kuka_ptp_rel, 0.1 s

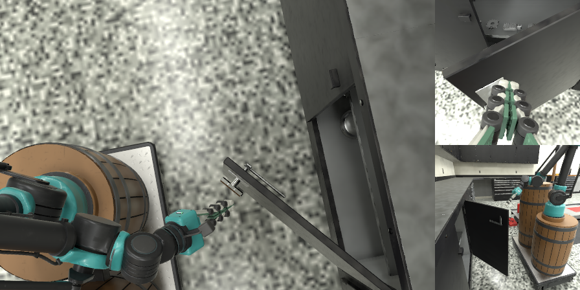R joints 118 -7 144 38 60 -35, 138 -462 886, 23 -69 -68, -96 -5 -27, 0. Camera 173 -462 1987, 10 -1 -100, -19 -98 -1

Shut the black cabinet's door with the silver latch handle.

PTP_REL {A1 -1.95, A2 3.14, A3 3.13, A4 -0.88, A5 -0.90, A6 0.56}
GRIP(0.5)
